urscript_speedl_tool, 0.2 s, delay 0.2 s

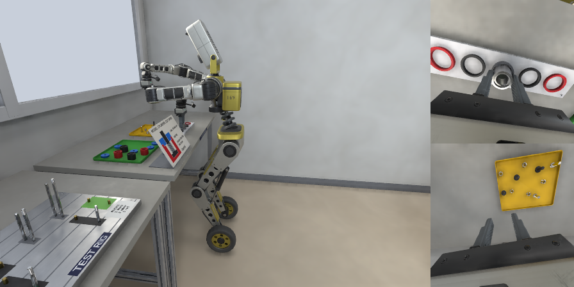R -472 236 1593, 0 100 0, -5 0 -100, 40. L -230 405 1501, 0 100 0, -14 0 -99, 38. Base. Camera 449, 0 34 94, 100 0 0

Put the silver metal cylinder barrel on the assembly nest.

speedl(in_tool([0.000, 0.000, 0.000, 0.00, 0.00, 0.00]), a=5) # right
rq_move(162) # right
speedl(in_tool([0.003, 0.001, -0.014, 0.00, 0.00, 0.00]), a=5) # left
rq_move(180) # left
set_base([0.000, 0.000, 0.00])
